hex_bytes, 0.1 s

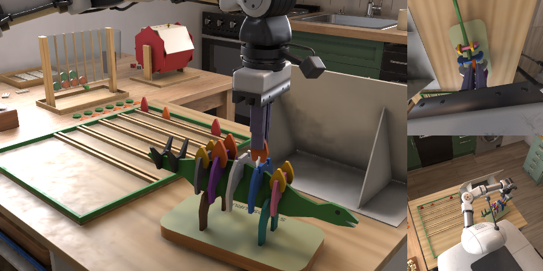R 90 279 679, 0 100 0, -52 0 -85, 5. Base. Camera 487, 0 37 93, 100 0 0

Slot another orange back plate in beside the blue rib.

7FF808807800800800FFF800800800
